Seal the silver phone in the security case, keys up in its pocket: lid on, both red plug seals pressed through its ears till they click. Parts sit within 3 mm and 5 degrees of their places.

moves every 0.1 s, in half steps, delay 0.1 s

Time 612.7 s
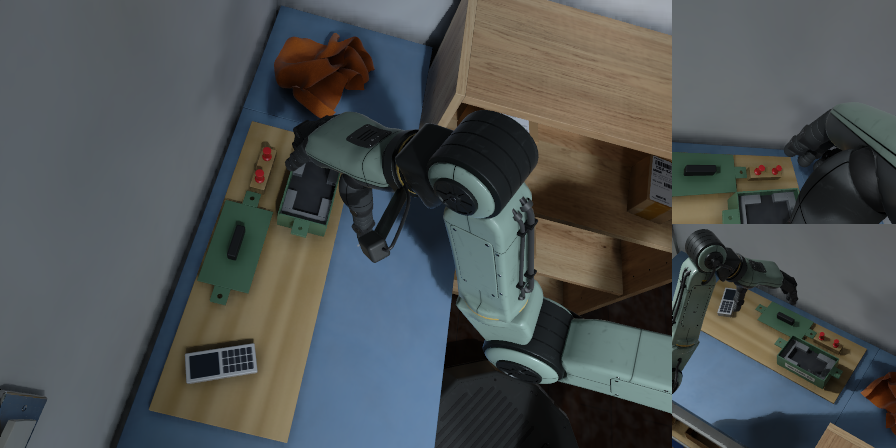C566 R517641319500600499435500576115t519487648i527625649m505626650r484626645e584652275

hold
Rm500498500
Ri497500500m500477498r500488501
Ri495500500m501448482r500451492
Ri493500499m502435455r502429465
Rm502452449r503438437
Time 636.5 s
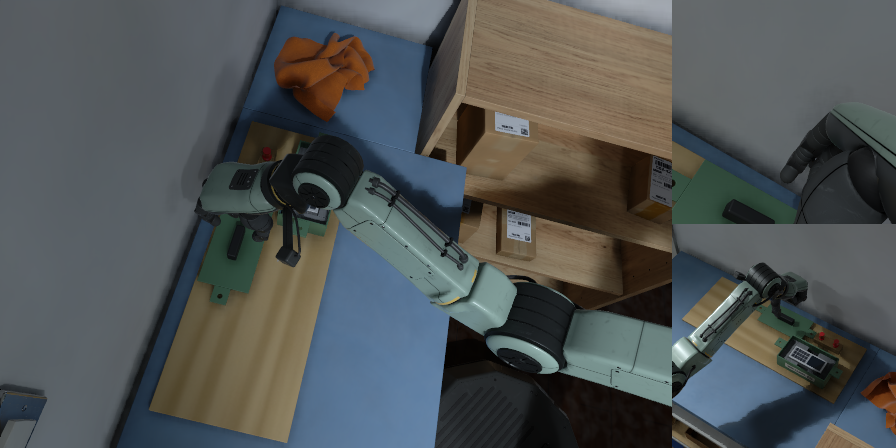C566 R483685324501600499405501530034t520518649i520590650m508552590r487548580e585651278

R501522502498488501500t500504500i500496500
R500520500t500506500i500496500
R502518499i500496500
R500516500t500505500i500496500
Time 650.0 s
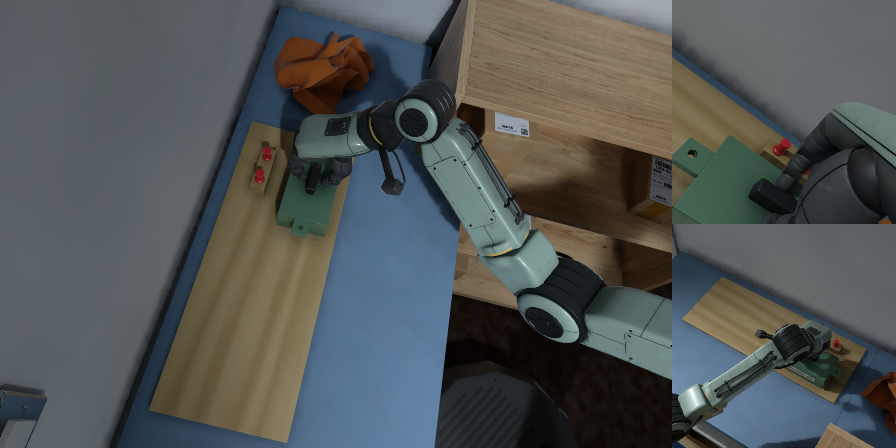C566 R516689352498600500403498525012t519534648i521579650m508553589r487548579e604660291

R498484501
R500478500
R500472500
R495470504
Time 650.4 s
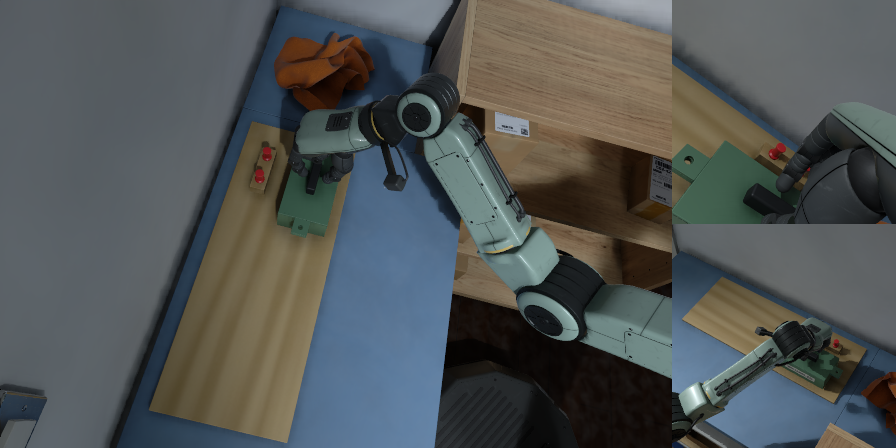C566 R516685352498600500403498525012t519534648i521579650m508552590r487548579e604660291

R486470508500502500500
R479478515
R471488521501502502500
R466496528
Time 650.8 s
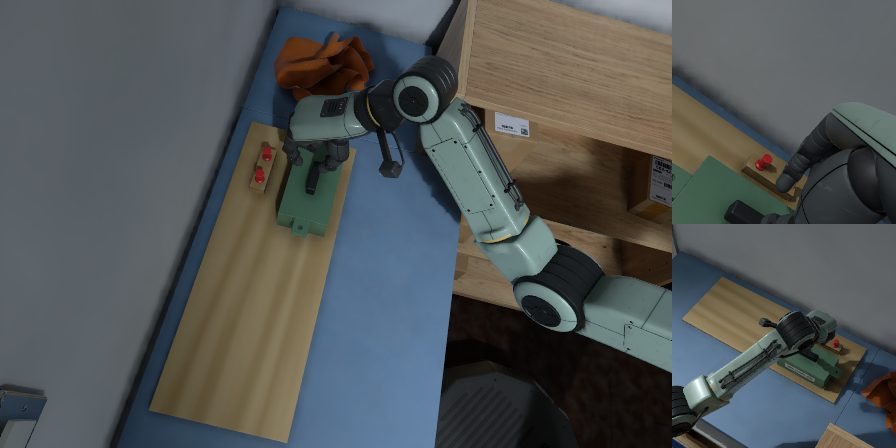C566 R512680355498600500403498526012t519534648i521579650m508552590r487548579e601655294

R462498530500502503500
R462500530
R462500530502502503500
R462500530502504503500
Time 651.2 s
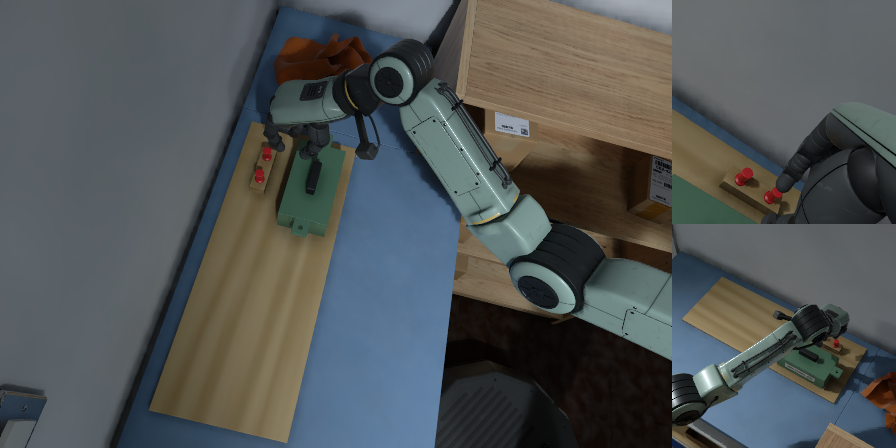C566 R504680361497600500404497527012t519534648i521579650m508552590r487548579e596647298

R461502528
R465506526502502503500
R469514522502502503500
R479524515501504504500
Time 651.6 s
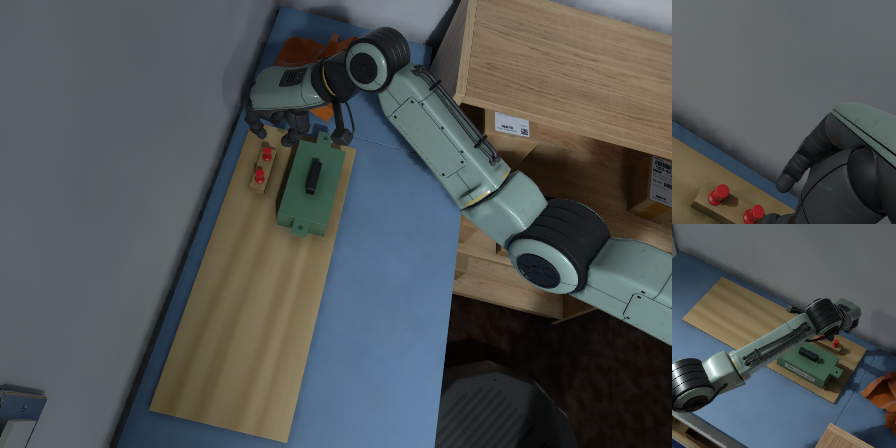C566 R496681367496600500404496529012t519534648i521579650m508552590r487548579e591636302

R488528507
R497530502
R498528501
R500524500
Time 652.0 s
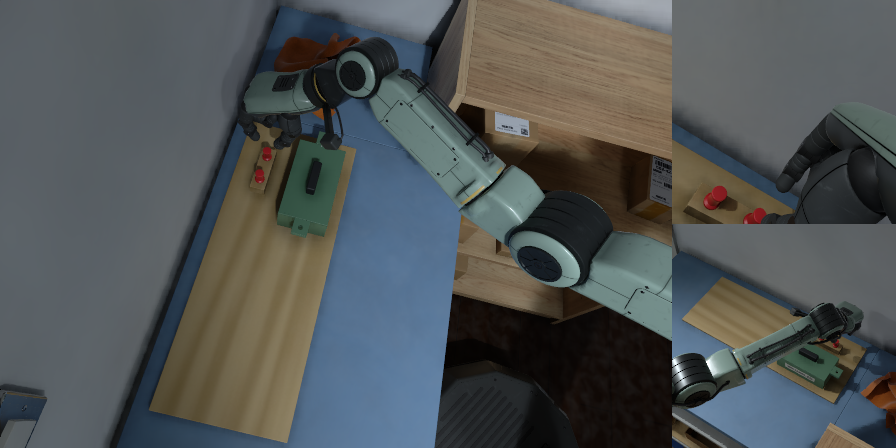C566 R494687369495600500405495530012t519534648i521579650m508552590r487548579e589633303

R502518499
R502514499
R500508500
hold
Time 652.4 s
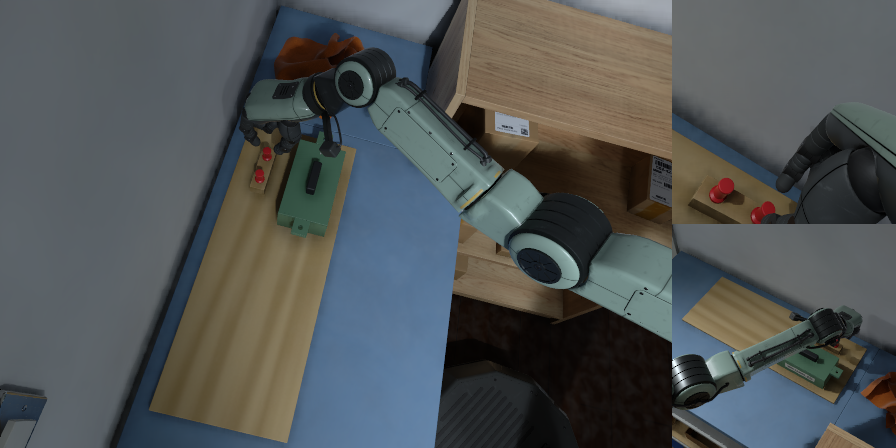C566 R494691369494600501405494531012t519534648i521579650m508552590r487548579e589634303

R500500500
hold
hold
R500502500
R500506500
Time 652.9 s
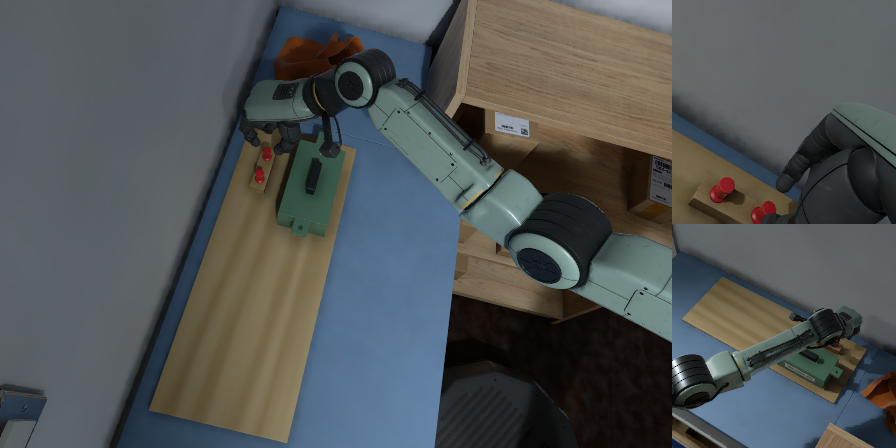C566 R494691369494600501405494530012t519534648i521579650m508552590r487548579e589634303

R500510500
R500512500
R500516500
R500516500
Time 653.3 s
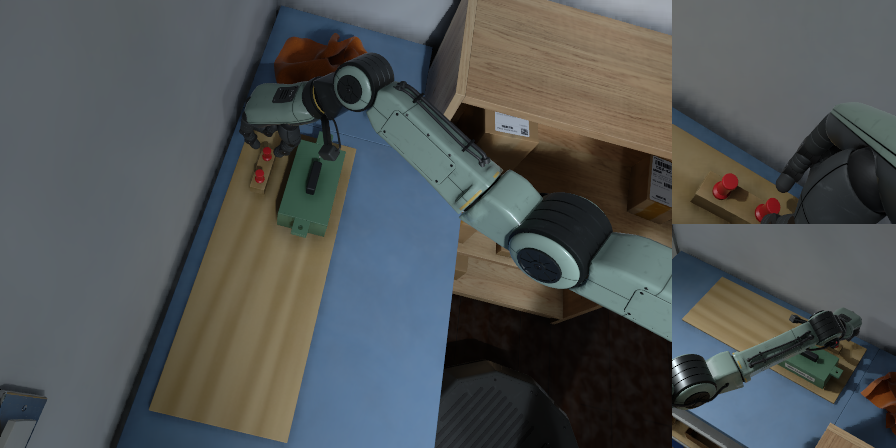C566 R494693369494600501405494530012t519534648i521579650m508552590r487548579e589633303

R500516500
R500514500
R500510500
R500506500
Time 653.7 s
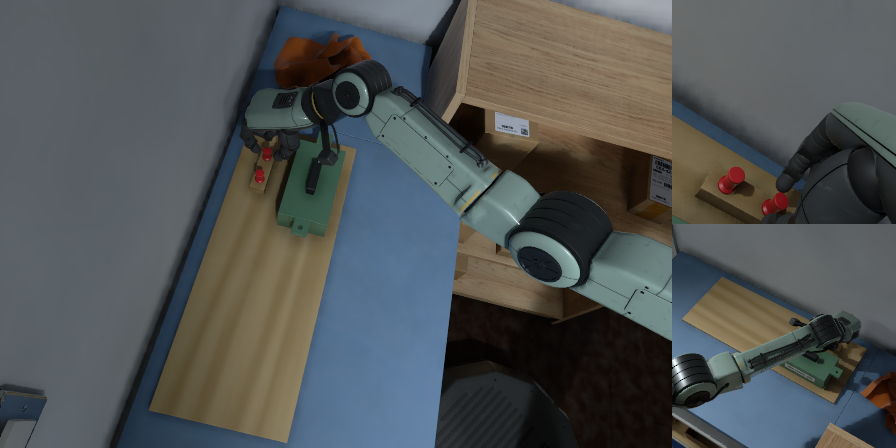C566 R494697369494600501405495530012t519534648i521579650m508552590r487548579e589633303

hold
hold
Rt500501500i500497500
Rt500504500i500494500
Ri500494500
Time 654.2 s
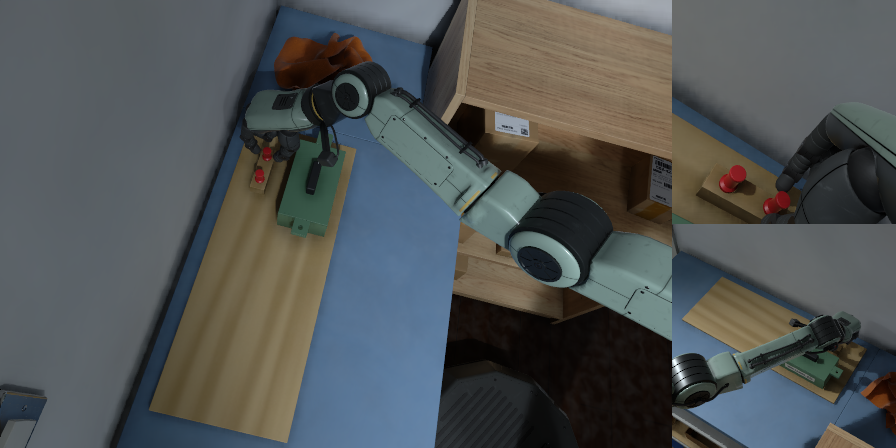C566 R494697369494600501405494530011t520535648i521578651m508552590r487548579e589633303

Rt500504500i501493500
Rt500504500i501493500
Ri501494500
Rt500504500i501493500
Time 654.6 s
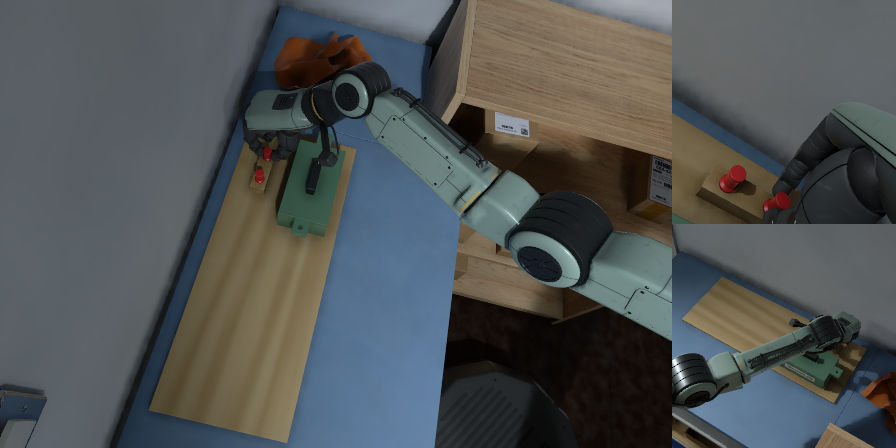C566 R494697369494600501405494530002t520539649i522570651m508552590r487548579e589633303

Rt500503499i501494498
R502502499t501510497i502487495m500500497r500500498
Rt501518493i503481491m500500496r500500496
Rt502520493i503480491
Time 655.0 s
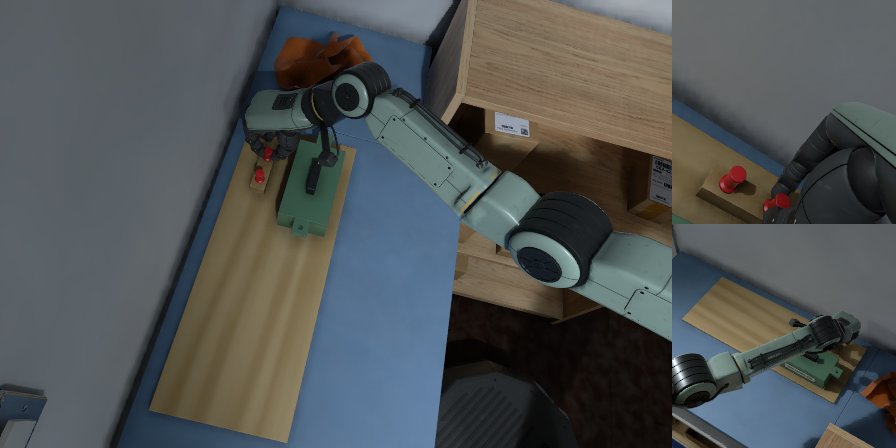C566 R494697369494600501405494530001t519540648i522567651m508553588r487548579e589633303

Rt503520493i504479492m500500496r500500496
Rm500500496r500500497
Rr500500497
Rm500500496r500501497
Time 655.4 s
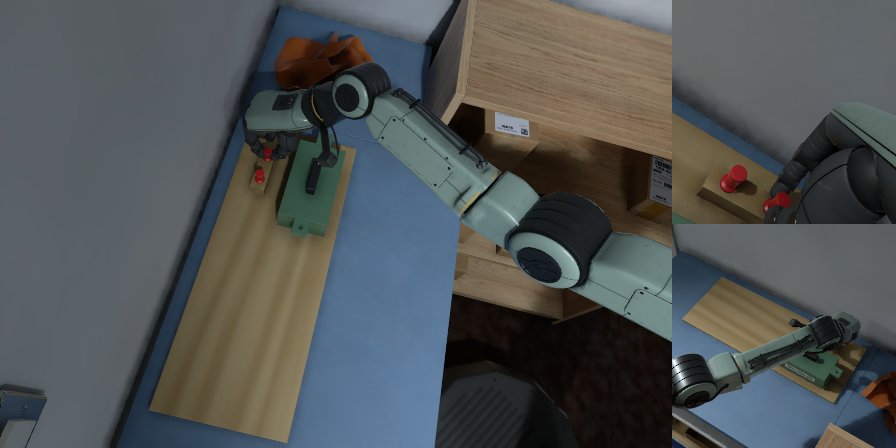C566 R494697369494600501405494530000t518542648i524567651m508553583r487548574e589633303

Rt504518495i502480492m500500496r500501497
R500498500t504517495i501481492r500501497
R500496500t504516495m500500497r500501497
R500492500t505515495i501482493m500501497
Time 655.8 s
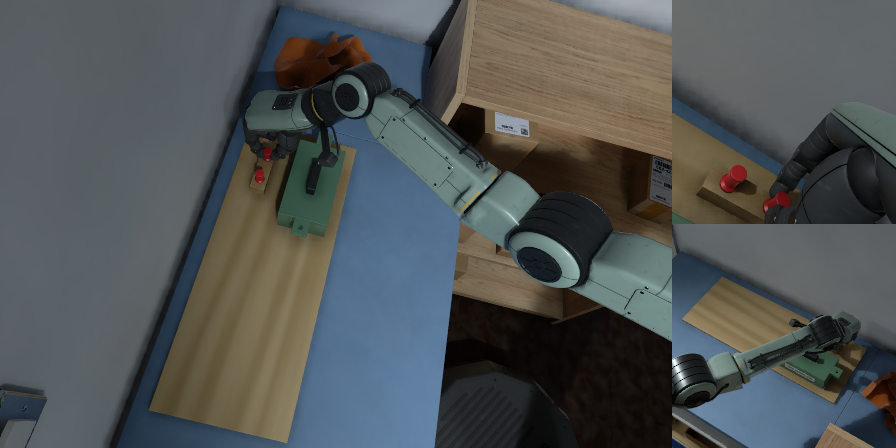C566 R494697369494600501405494531000t518541648i522567651m508553579r487550570e589633303

R500488500i503483494r500501498
R500484500i503484494r500502499
R500480500t504515495
R500478500
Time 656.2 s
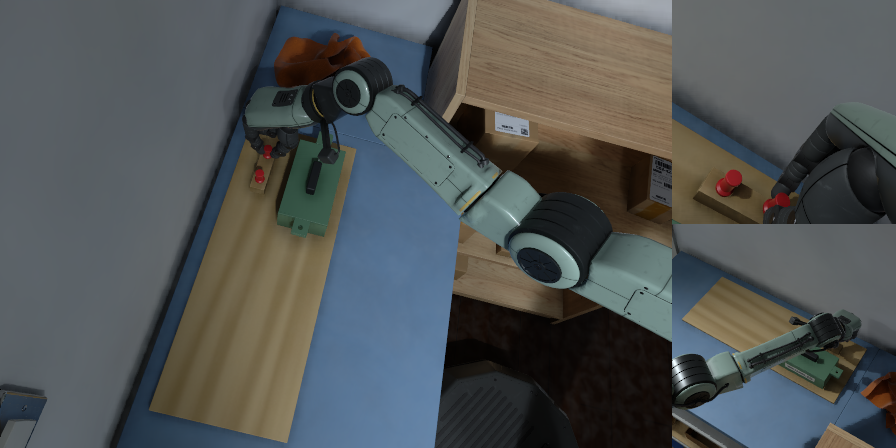C566 R494694369494600501405494531000t520541648i522567651m508554576r487551568e589633303

R500476500
R497472500
R497470500
R500466500
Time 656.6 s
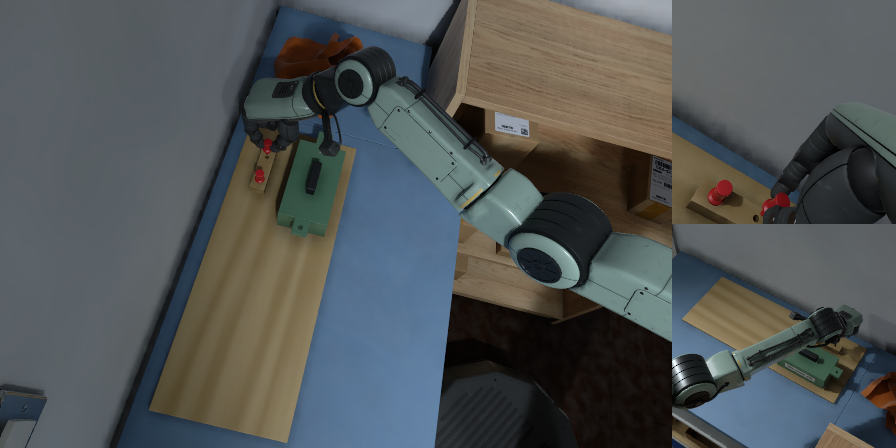C566 R494689369494600501405494531000t520541648i522567650m508554576r487552568e589633303

R504464499
R513466501
R522472506
R532482509
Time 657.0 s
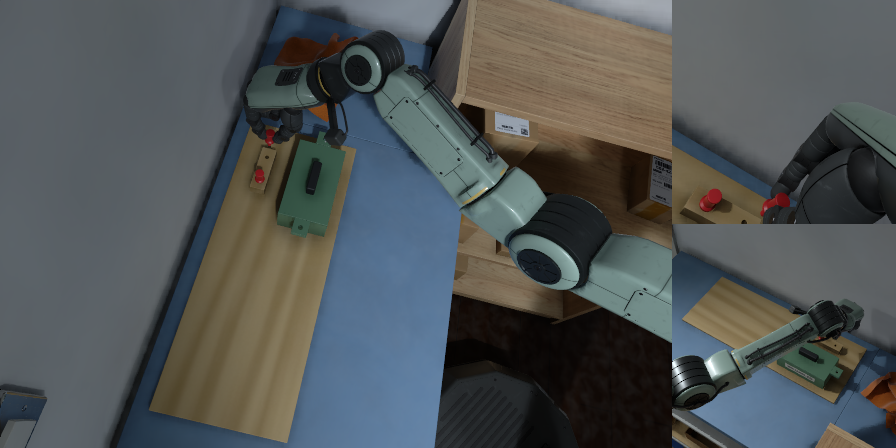C566 R495681369494600501405494531000t520541648i522567650m508554576r487552568e590634303

R538490512
R541496512
R542498509
R540500510
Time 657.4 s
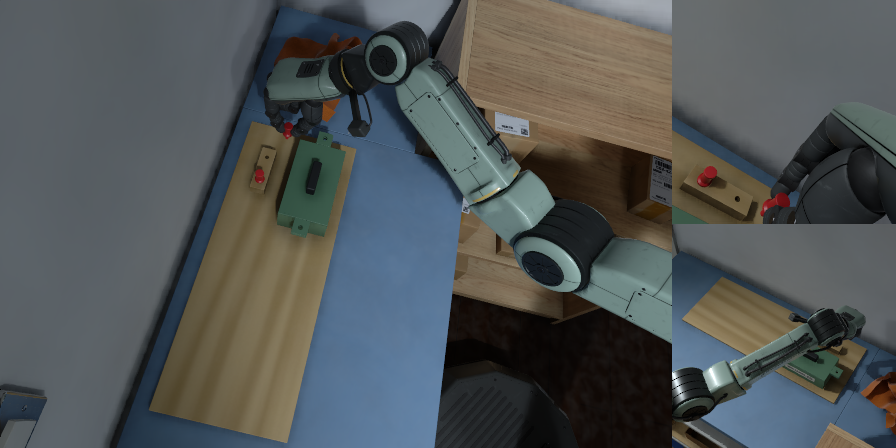C566 R504679371494600501405494530000t520541648i522567650m508554576r487552568e594639303

R538502512
R534502510
R534502510
R533500511
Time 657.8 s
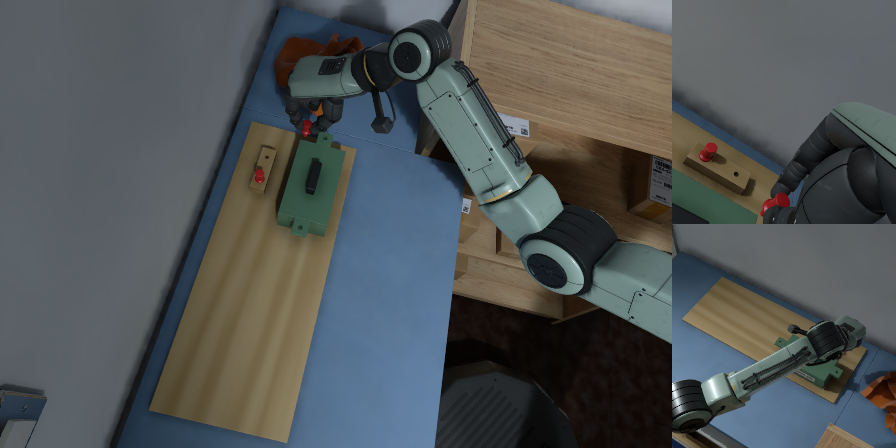C566 R512680374494600501405494531000t520541648i522567650m508554576r487552568e599644304

R530498510
R528502507t505515496i502485495
R525504507
R518506504
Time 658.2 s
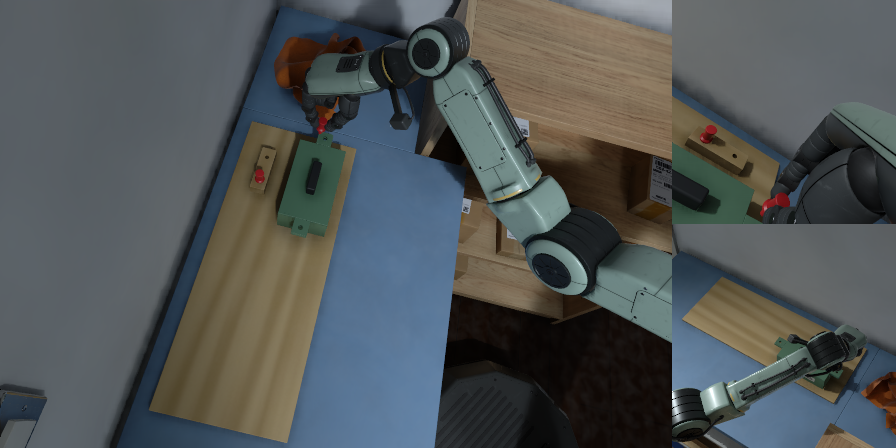C566 R518680376494600501405494531000t520541648i522567651m508554576r487552568e603647305

R512508503
R506514501
R503514500t500514496i502484494
R502510499
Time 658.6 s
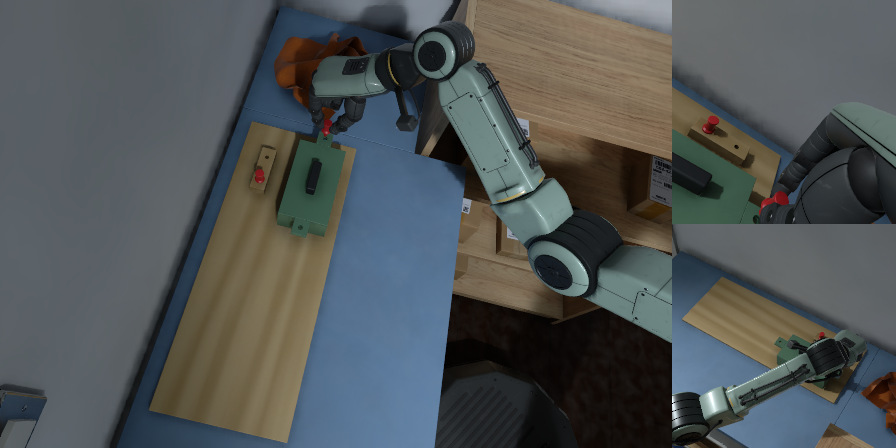C566 R521682376494600501405494530000t523541648i522568651m508554576r487552568e605648304

R500504500
hold
hold
R500500500
R500502500502500499500
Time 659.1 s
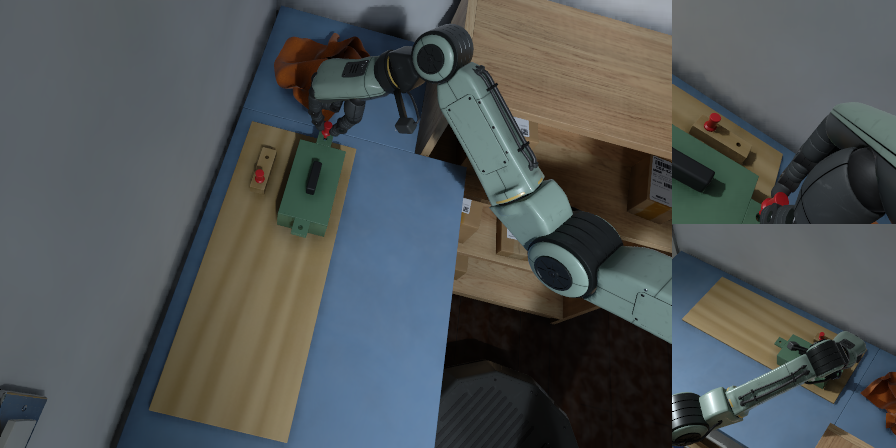C566 R521683376494600501405494530000t523541649i522567651m508554576r487552568e605649304

Rt499515495i503484494
R500502500502500499500
R500504500503500498500
R498506501
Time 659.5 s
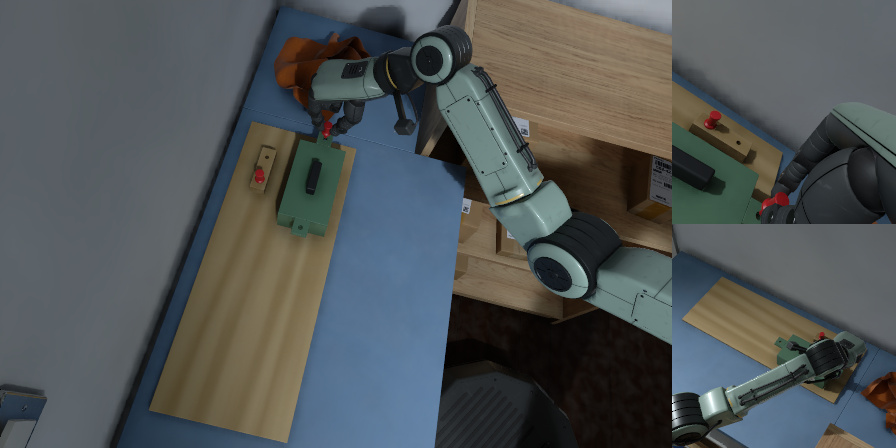C566 R521683376495600502405495530000t522541649i522567651m508554576r487552568e605649304

R498504501503500498500
R501502502
R500502500500500497500
hold
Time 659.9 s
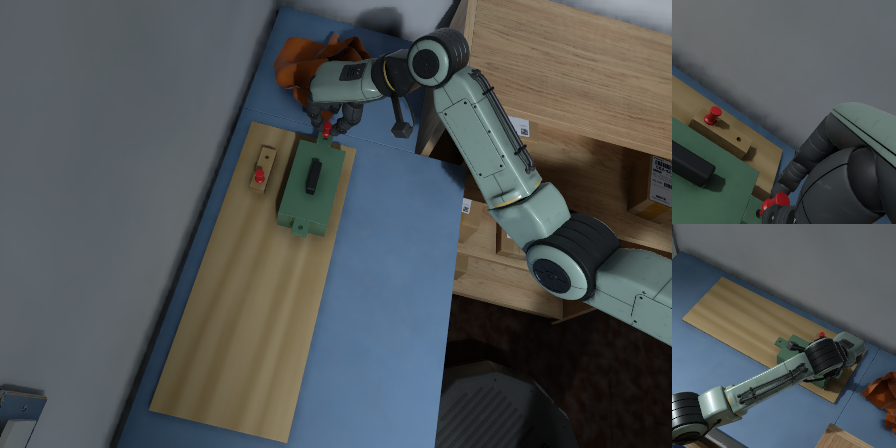C566 R521684377497600504405496530000t521541648i522567651m508554576r487552568e604649303

hold
R502500499
hold
hold
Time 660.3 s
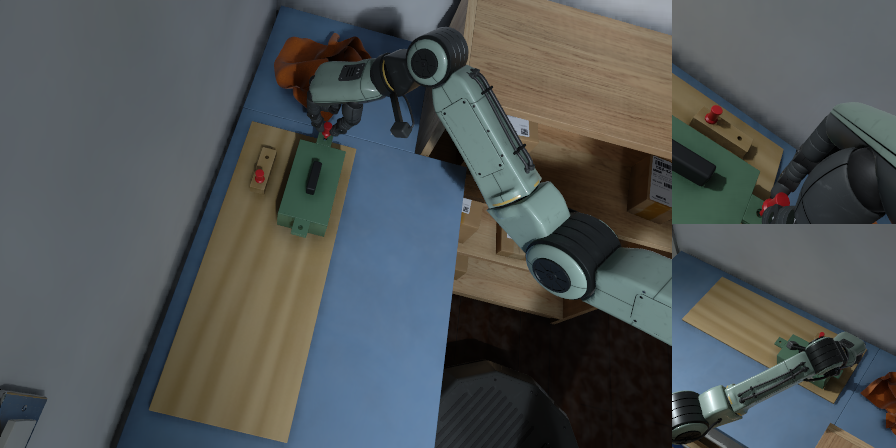C566 R521684377498600504405497530000t521541648i522567651m508554576r487552568e604649304

R498500501
hold
R499500498
R499502498
hold
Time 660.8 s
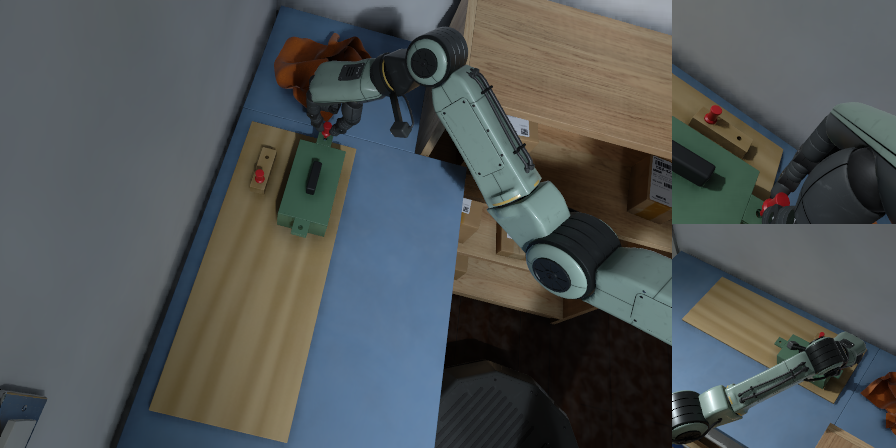C566 R521685377498600504405497530000t521541648i522567651m508554576r487552568e604649304

R500502500
R502504499
R502506499
R500506500
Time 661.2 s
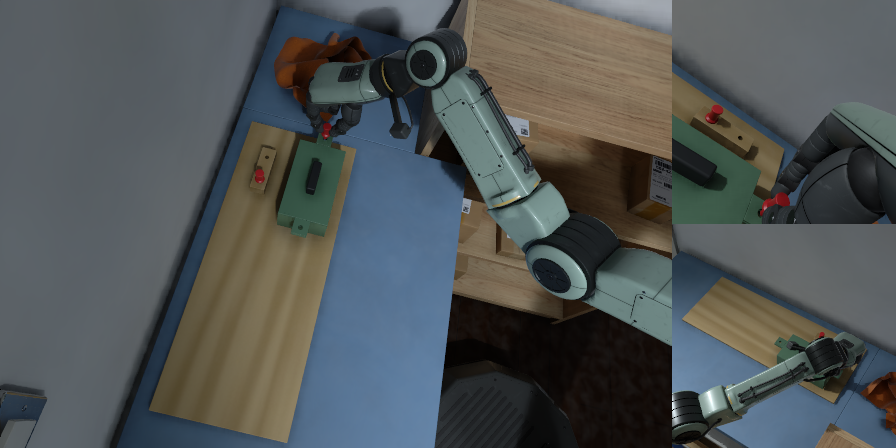C566 R521685377498600504405497530000t521541648i522567651m508554576r487552568e604649303

R500506500
R500504500
R501504502
hold
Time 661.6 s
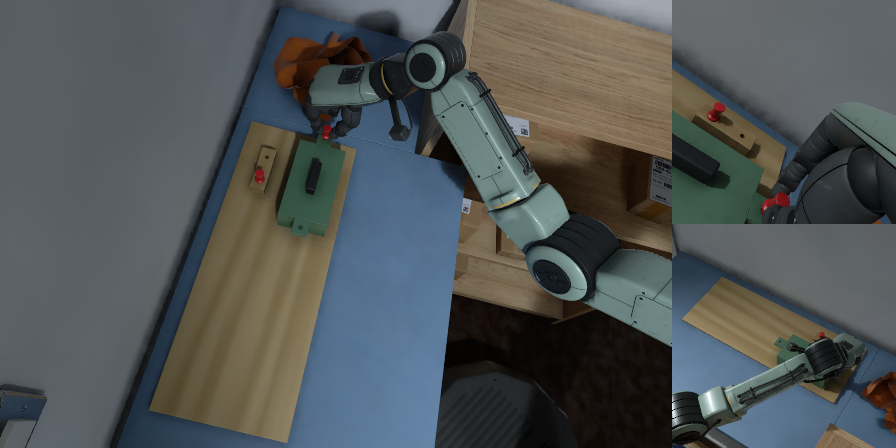C566 R521686377498600504405497530000t521541648i522567651m508554576r487552568e604649303

hold
hold
hold
R499500498
R499502498
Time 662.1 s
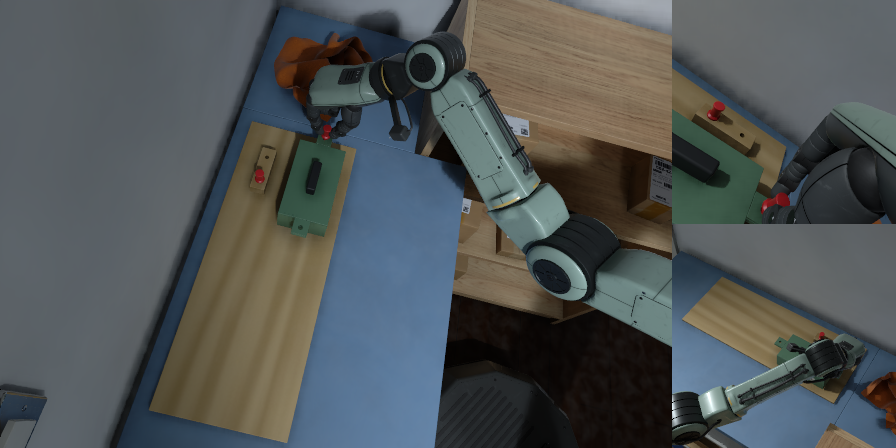C566 R521687377498600504405497530000t521541648i522567651m508554576r487552568e604649303

R499504498
R500506500
R500506500
R500506500
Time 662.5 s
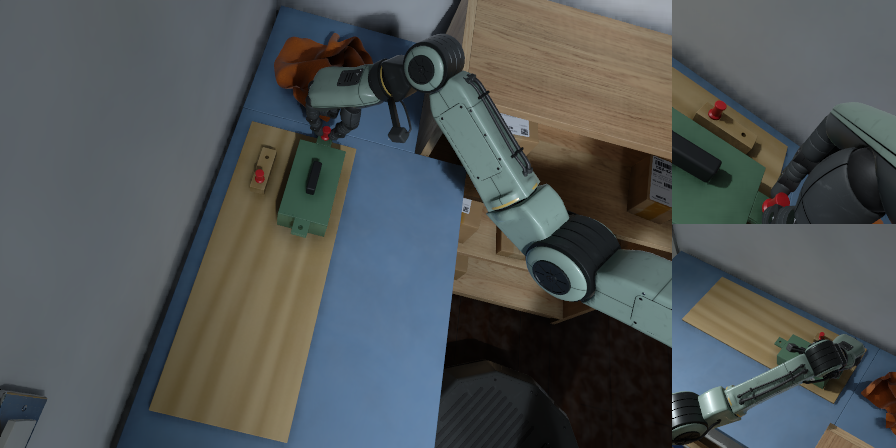C566 R521688377498600504405497530000t521541648i522567651m508554576r487552568e604650303

R500506500
R500504500
R500504500
hold
hold
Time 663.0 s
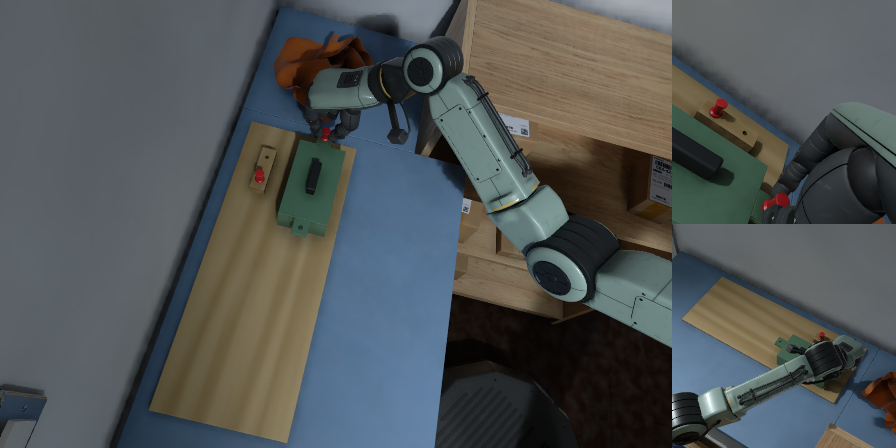C566 R521689377498600504405497530000t521541648i522567651m508554576r487552568e605650303

R500504500
hold
hold
Rt501518494i503482493
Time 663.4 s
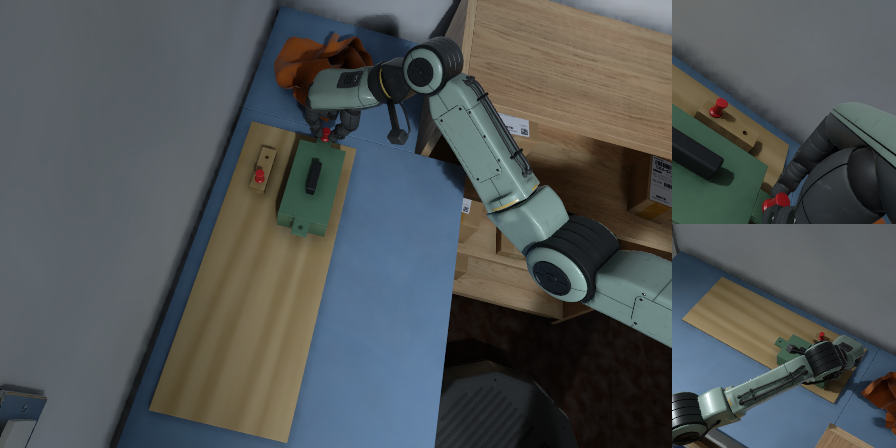C566 R521689377498600504405497530000t521541648i522567651m508554576r487552568e605650303

R500504500i503481492
hold
R500506500
hold
R500508500
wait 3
R500510500
hold
R500512500500500500500
R498514501
hold
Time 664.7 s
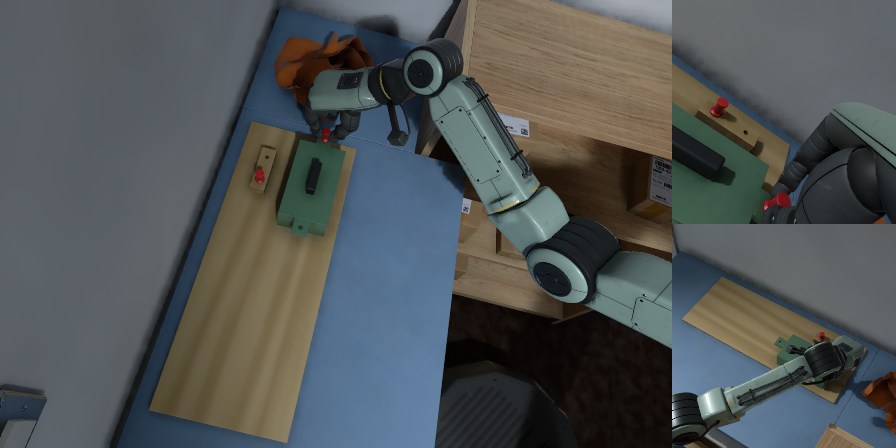C566 R521689376497600504405496530000t520541648i522567650m508554576r487552568e605650303

R501514502
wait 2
Ri503483493
R498510501t501517495i503483494
R498508501t501516495i503484494
R500504500
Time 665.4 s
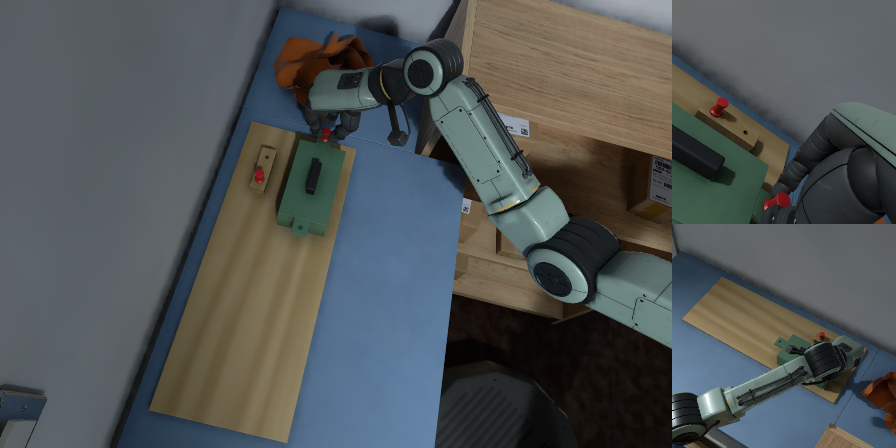C566 R521689377497600504405496530000t520541648i522567650m508554576r487552568e605650303

R500500500i502484494
R498498501t501515495
R498496501
R500496503
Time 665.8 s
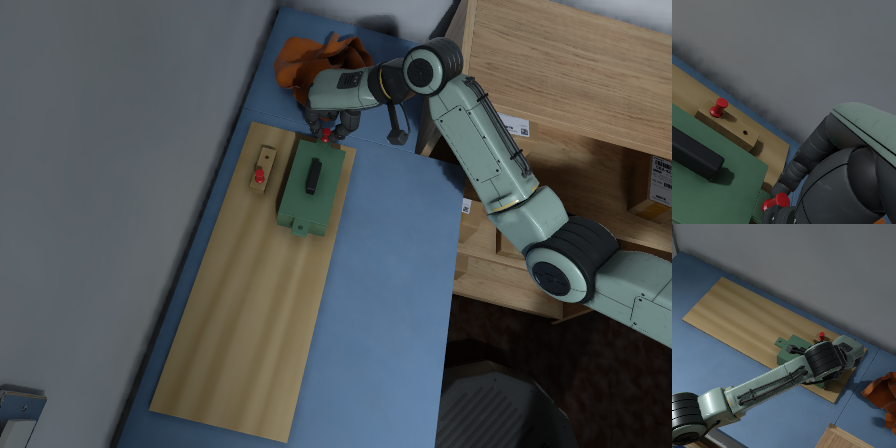C566 R521689377498600504405497530001t520541648i522567650m508554576r487552568e605650303

R500496503
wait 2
Rt500508498i501492498
Rt501500500i500499500
Rt500499500i500501500
hold
Rt500500499i500501499
Rt500500499i500501500
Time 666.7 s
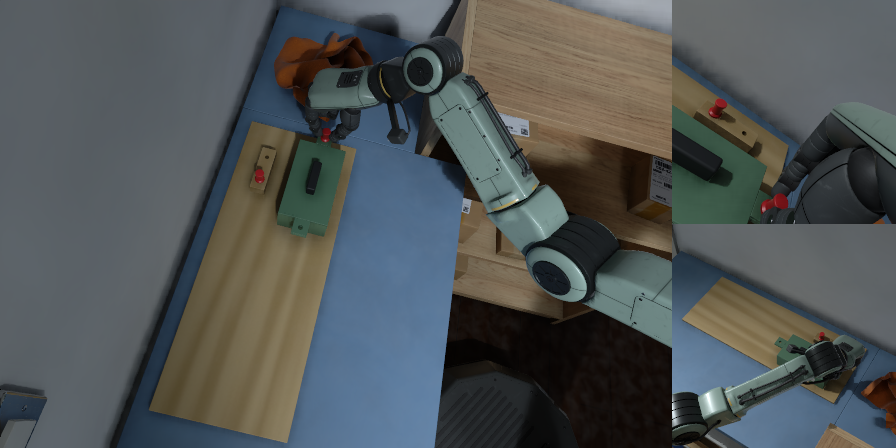C566 R520689377498600504405496530004t521538649i522568651m508554576r487552568e605650303

Rt499496500i499506500m500500501r500500501
Rt499491500i499511500m500501504r500498505
Rm500499505r500499506
Rt499496500i499506500m500499509r500499506
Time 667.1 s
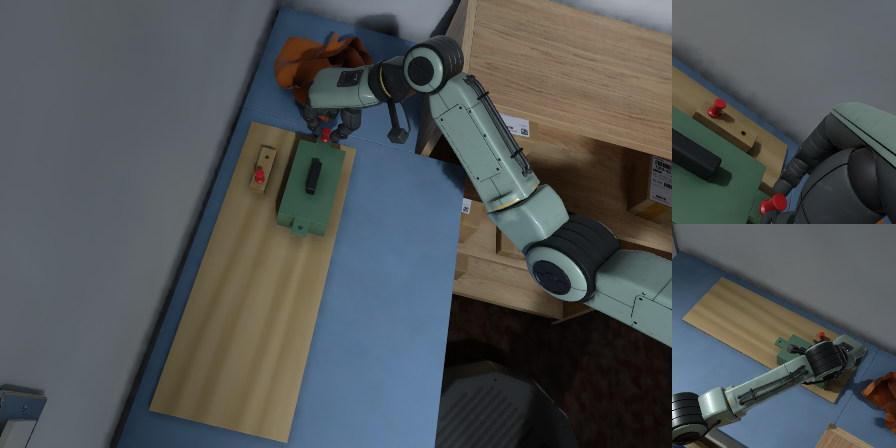C566 R521688377497600504405496530010t520534648i521573650m508554577r487552569e605650303

Rt500501500i499502500m500499506r500499506
Rt500503500m500501505r500498505
Rm500500503r500498504
Rm500500503
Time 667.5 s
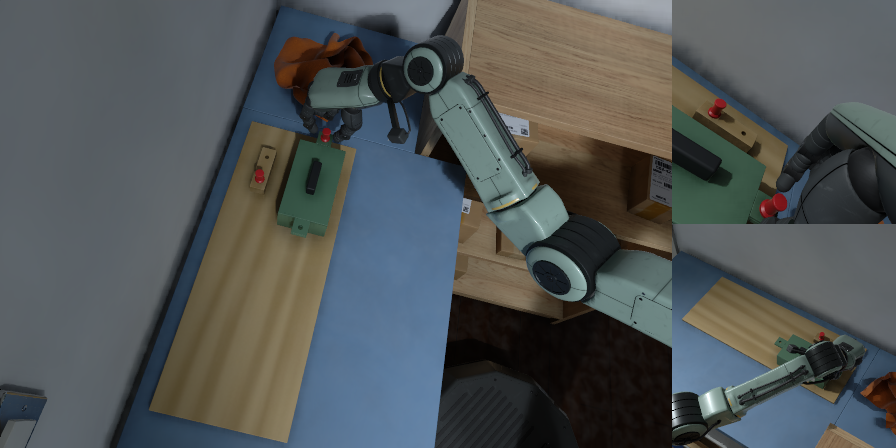C566 R521688377497600504405496530016t520531648i520580650m508553585r487549577e605650303

hold
Rm500500502r500500501
hold
R500498500
R500496500
R500490500
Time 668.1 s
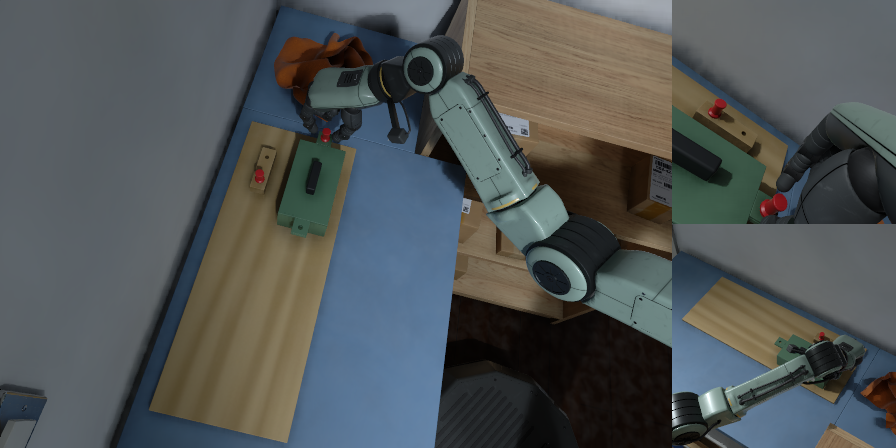C566 R521688377497600504405496530014t520533648i520580650m508553589r487548580e605650303

R500484500
R500480500
R500476500
R496472498
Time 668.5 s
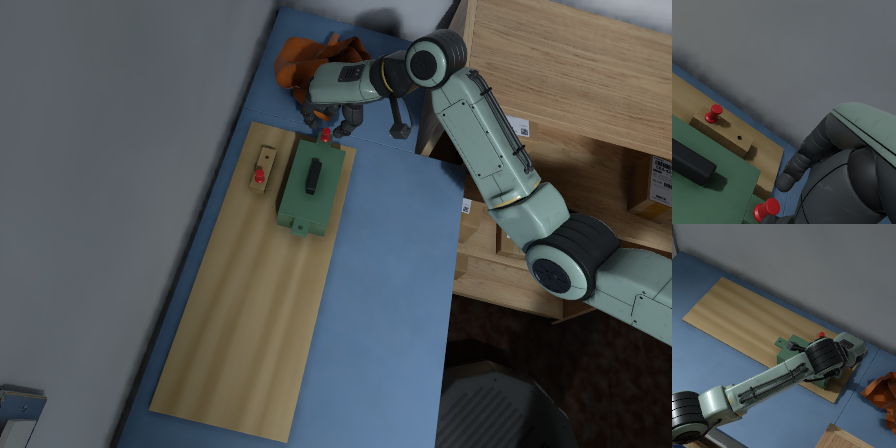C566 R521685377497600504405496530014t520533648i520580650m508553589r487548580e604649303

R492468493
R482474486
R469484478
R461494474
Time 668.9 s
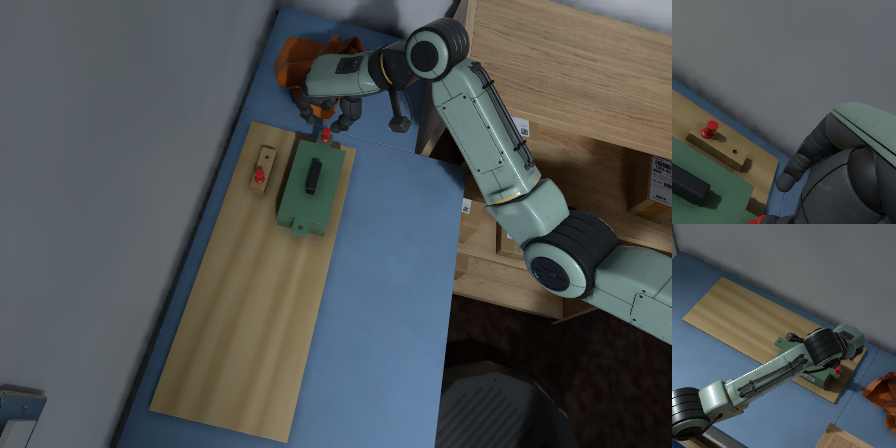C566 R518679375497600504405496530014t520533648i520580650m508553589r487548580e602647304

R460498472
R459502471498500501500
R457502472
R455504473
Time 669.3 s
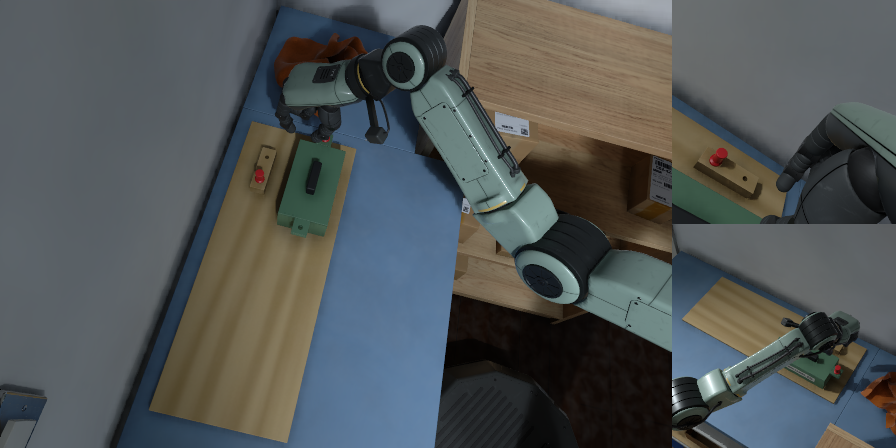C566 R509678368497600503405496530014t520533648i520580650m508553589r487548580e598646301

R454504472
R454504472500500503500
R456502470
R460506472
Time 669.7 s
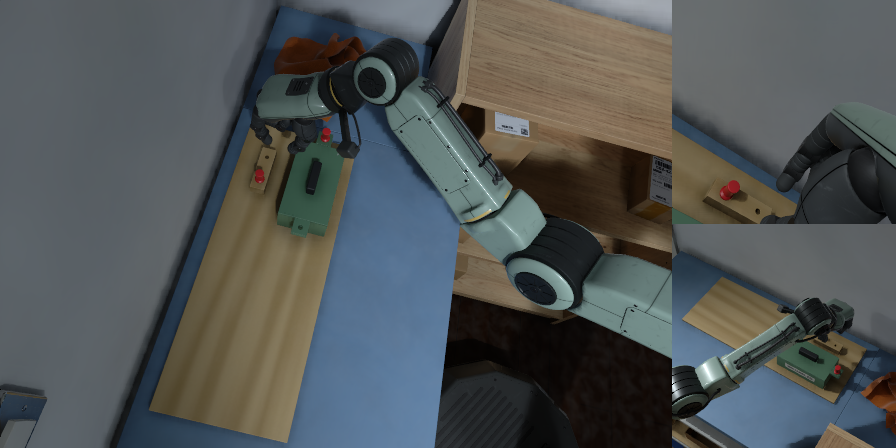C566 R499679362497600503405496531014t520533648i520580650m508553589r487548580e593643298

R464510474
R473518480
R482526489498500501500
R490532497
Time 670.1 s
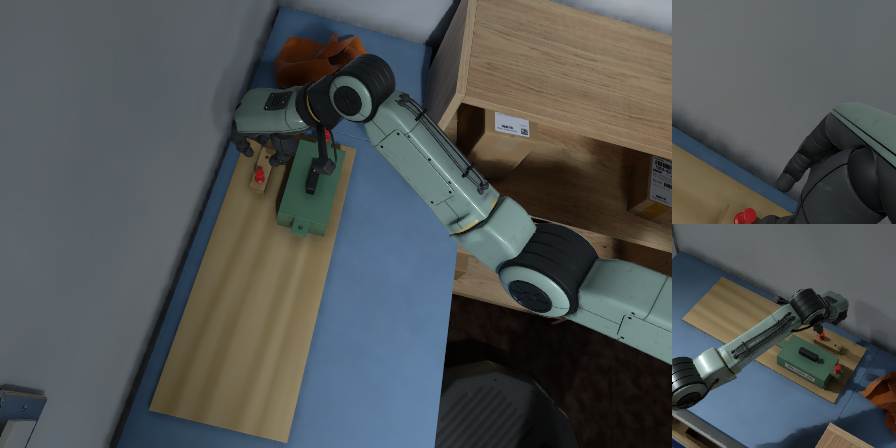C566 R491683357497600502405496531014t520533648i520580650m508553589r487548580e589641296

R497530500
R502524499
R502520499
R500514500
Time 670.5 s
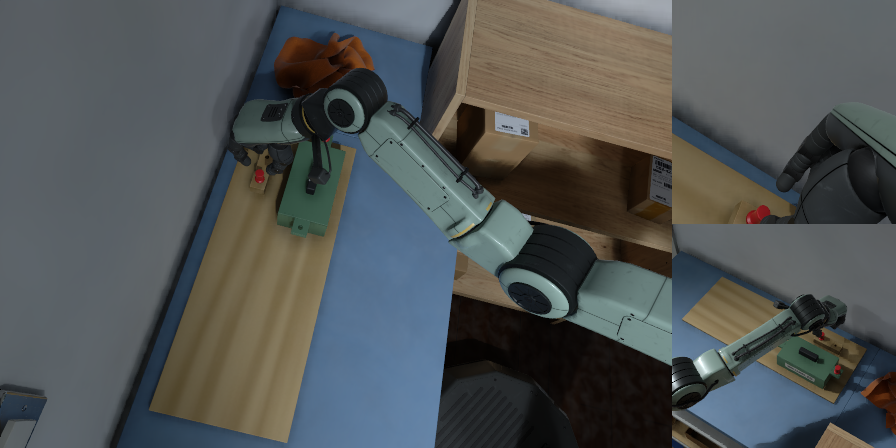C566 R491689357496600502405496530014t520533648i520580650m508553589r487548580e589642295

R501510502
hold
hold
R500500500
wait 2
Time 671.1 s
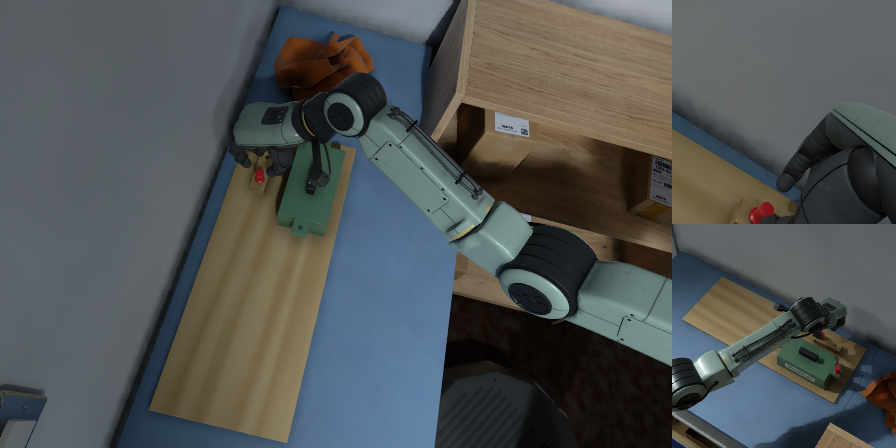C566 R491691357496600502405496531014t520533648i520580650m508553589r487548580e589642295

R500502500
R500506500
R500510500
R500514500
R500518500
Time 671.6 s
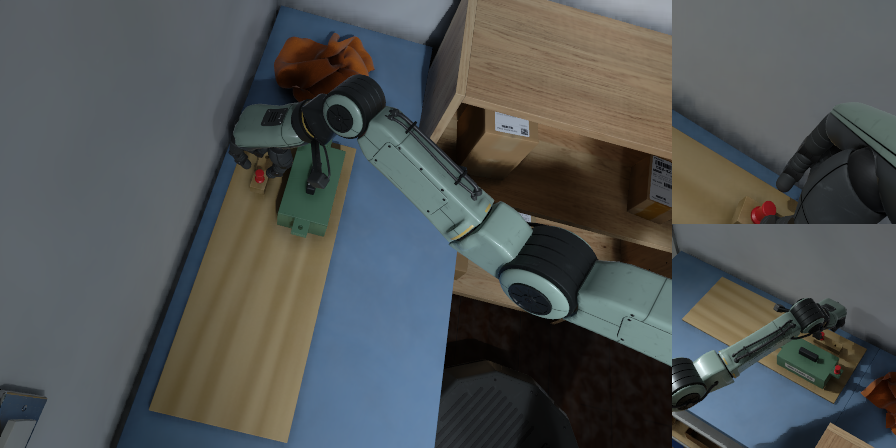C566 R491692357496600502405496531014t520533648i520580650m508553589r487548580e589642295

R500518500
R500516500
R500514500
R500512500
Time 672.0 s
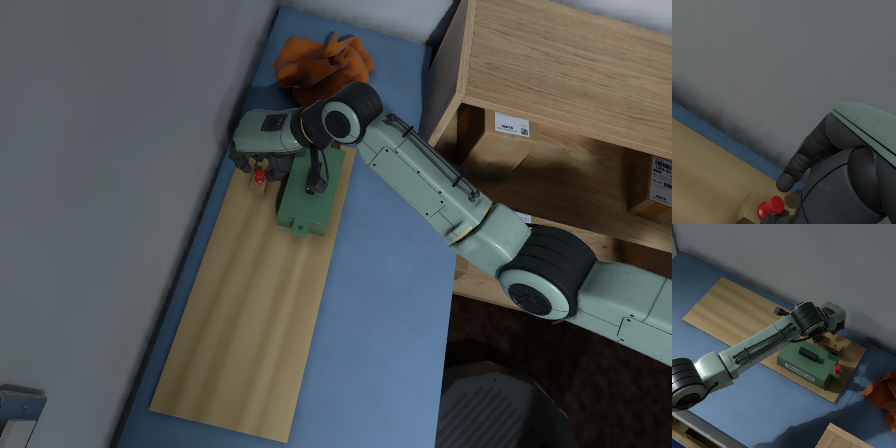C566 R491696357496600502405496531014t520533648i520580650m508553589r487548580e589643295

hold
R500502500
hold
hold
hold
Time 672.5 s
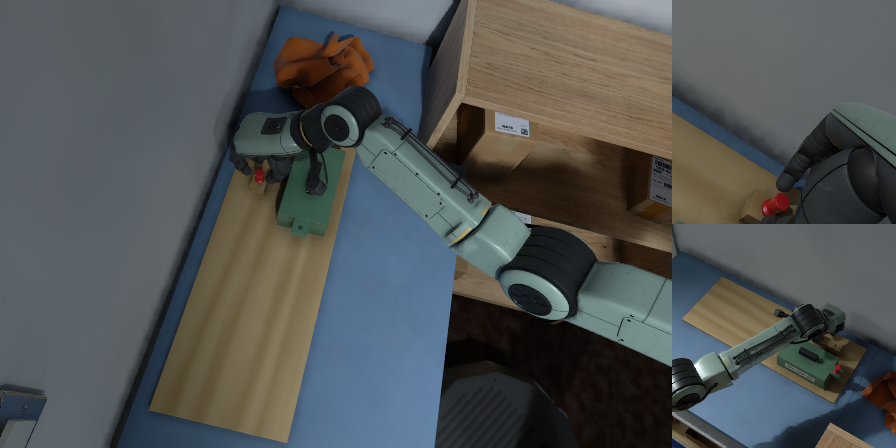C566 R491697357496600502405496531014t520533648i520580650m508553589r487548580e589643295

Rt499502500i500496500
Rt500504500i501494500
Ri501494500
Rt500504500i501494500
Rt500503500i501494500
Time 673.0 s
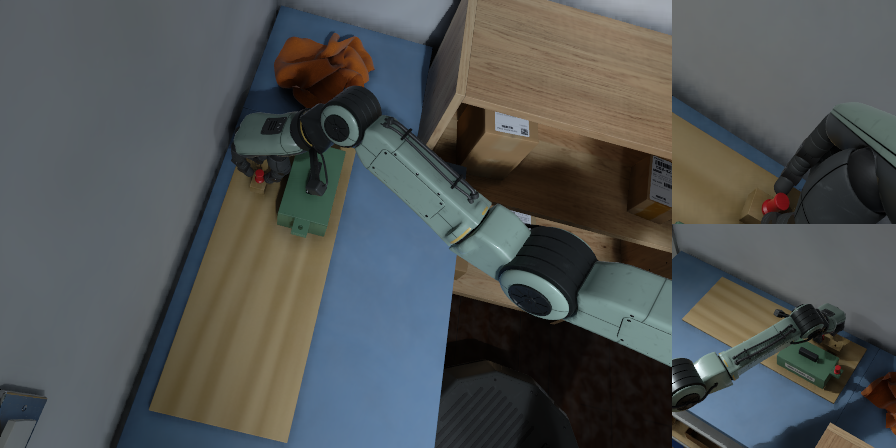C566 R491697357496600502405496531008t520536648i521574650m508553589r487548580e589643295

Rt500503500i501494500
Rt500503500i501494500
Rt500504500i500494500
Rt500502500i500496499
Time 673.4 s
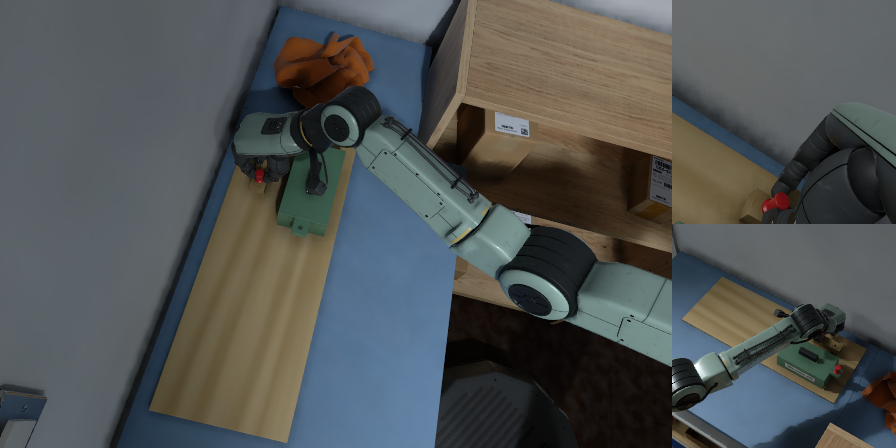C566 R491697357496600502405496531003t520539649i522568651m508553589r487548580e589643295

Rt501508497i501491496m500500498r500500497
Rt501514496i502486494m500500496r500500496
Rt501515495
Rt502515496i503486495m500500496r500500496
